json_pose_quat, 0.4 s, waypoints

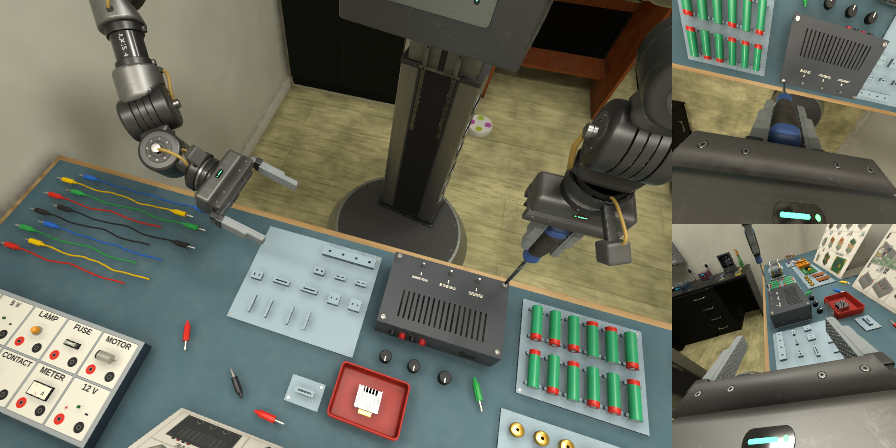R 513 -85 167, -11 96 -25, 99 12 0, 110. L 397 317 223, 0 0 -100, 20 -98 0, 29. Base. Camera 777 200 719, -45 -28 -85, -50 86 -2
{"right": {"position": [0.513, -0.085, 0.167], "rotation": [0.457, -0.527, -0.591, -0.405], "gripper": 0.110}, "left": {"position": [0.397, 0.317, 0.223], "rotation": [0.002, 0.995, 0.101, 0.001], "gripper": 0.029}, "base": [0.000, 0.000, 0.000]}

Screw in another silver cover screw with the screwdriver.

{"right": {"position": [0.512, -0.086, 0.167]}, "left": {"position": [0.397, 0.316, 0.224], "rotation": [0.001, 0.865, 0.501, 0.002], "gripper": 0.000}}
